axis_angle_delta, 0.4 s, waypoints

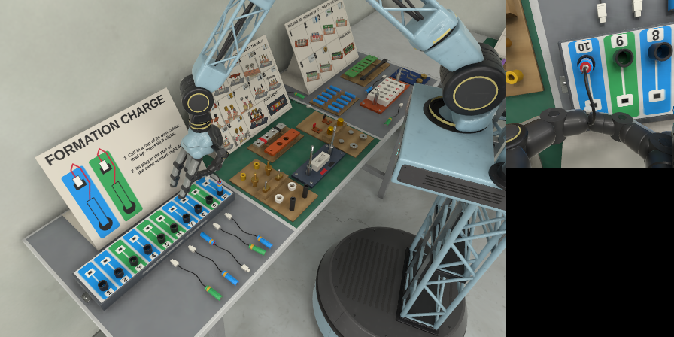R 683 246 78, -5 3 -100, 50 87 0, 0, tips 0 -13 159, 30 106 172, 0 7 160, -30 100 174. Base. Camera 245 956 915, 27 -66 -70, -92 -38 1

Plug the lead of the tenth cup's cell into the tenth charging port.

position: 0.4 0.2 -0.4; rotation: 0.10 0.49 0.87 6.6; gripper: 0.1; thumb: 0.0 0.4 -0.2; index: 0.0 0.5 -0.4; middle: 0.0 -0.6 -0.3; ring: 0.0 0.0 0.0
base: 0.0 0.0 0.0
